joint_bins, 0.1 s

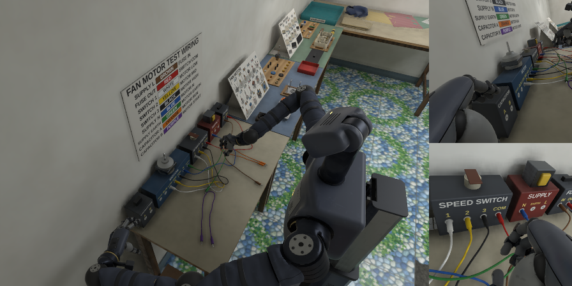R joints 91 73 -123 120 -157 57 -48, 506 -350 100, 28 27 -92, 69 -72 0, 11, tips 17 28 107, 18 66 108, 7 44 74, -10 40 66, -21 40 59. L joints 64 31 -56 28 132 -85 -75, 638 240 152, -16 -58 -80, -44 77 -47, 96, tips 15 12 123, 21 -106 124, 4 -106 125, -13 -107 122, -28 -104 102. Torso joints 734. Camera 188 613 1166, 25 -66 -70, -93 -37 1

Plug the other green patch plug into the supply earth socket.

127 123 128 129 128 124 121 30 128 128 128 128 128 128 128 128 128 128 128 128 128 128 128 128 128 128 128 128 128 128 255 128 128 128 128 128 128 128 128 128 128 128 128 128 128 128 128
